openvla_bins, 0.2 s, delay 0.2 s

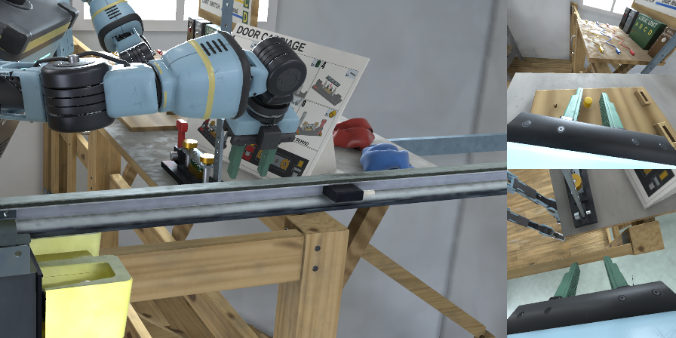R -9 0 1430, -23 76 61, 91 -6 41, 45. L -306 -231 2238, -13 15 98, 99 4 13, 32. Base. Camera 555, 8 -95 -31

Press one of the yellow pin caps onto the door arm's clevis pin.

128 128 128 128 128 128 105 127 131 131 128 128 128 61 128 128 128
